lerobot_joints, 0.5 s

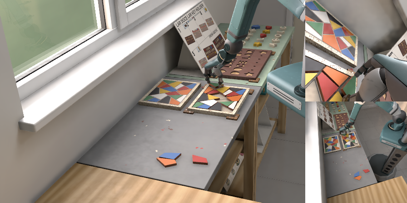R joints -14 53 106 -17 -10, 617 145 39, 6 -10 -99, 93 37 2, 33, tips 15 13 125, 15 79 126, 6 43 69. Torso joints 661. Base. Camera -1030 974 866, 85 -28 -44, -34 -94 -8
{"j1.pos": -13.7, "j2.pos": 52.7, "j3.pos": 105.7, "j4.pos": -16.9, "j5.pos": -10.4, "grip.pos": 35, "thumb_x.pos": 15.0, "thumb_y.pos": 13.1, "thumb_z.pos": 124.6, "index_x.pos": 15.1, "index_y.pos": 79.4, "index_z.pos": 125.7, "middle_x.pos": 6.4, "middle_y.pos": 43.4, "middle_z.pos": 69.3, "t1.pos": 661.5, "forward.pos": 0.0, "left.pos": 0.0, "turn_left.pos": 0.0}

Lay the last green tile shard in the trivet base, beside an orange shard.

{"j1.pos": -13.7, "j2.pos": 53.1, "j3.pos": 105.6, "j4.pos": -17.7, "j5.pos": -10.1, "grip.pos": 18, "thumb_x.pos": 15.5, "thumb_y.pos": 23.3, "thumb_z.pos": 123.6, "index_x.pos": 15.7, "index_y.pos": 70.2, "index_z.pos": 124.7, "middle_x.pos": 6.4, "middle_y.pos": 43.4, "middle_z.pos": 69.2, "t1.pos": 661.5, "forward.pos": 0.1, "left.pos": 0.0, "turn_left.pos": 0.0}
